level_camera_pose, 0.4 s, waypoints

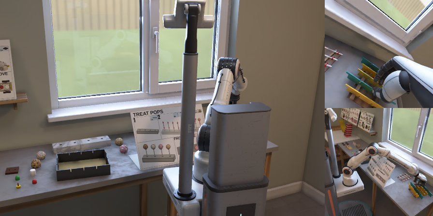R 406 724 2072, 0 100 -1, -12 1 99, 14, tips 22 49 177, 34 84 178, 9 84 178, -14 57 94, -31 55 85. Base. Camera 832, 0 30 95, 100 -2 0
R602681768500600499488501599014t500500500i500500500m500500500r500500500l500500500 B500500500

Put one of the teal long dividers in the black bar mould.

R602693768500600499488501599014
